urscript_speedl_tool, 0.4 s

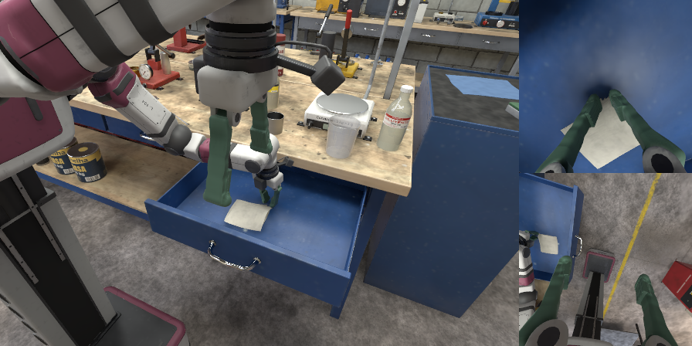R -15 199 283, 0 100 0, -41 0 -91, 100. L 51 623 698, 11 99 8, 77 -4 -64, 15. Camera 1379, 2 59 80, 100 -3 0

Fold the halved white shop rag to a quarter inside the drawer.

speedl(in_tool([0.000, 0.000, 0.000, 0.00, 0.00, 0.00]), a=5) # right
rq_move(0) # right
speedl(in_tool([-0.003, -0.001, 0.025, 0.00, 0.00, 0.00]), a=5) # left
rq_move(218) # left
